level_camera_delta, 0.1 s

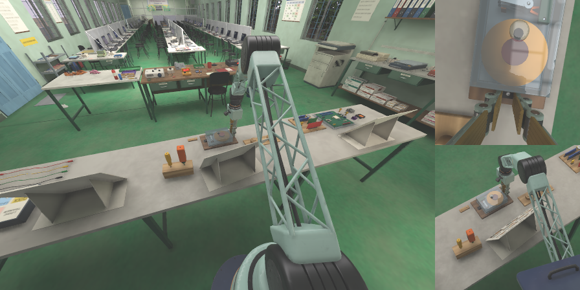R 127 759 976, 0 100 0, -30 0 95, 24. Camera 810, 0 68 73, 100 0 0

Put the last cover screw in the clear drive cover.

R500485501
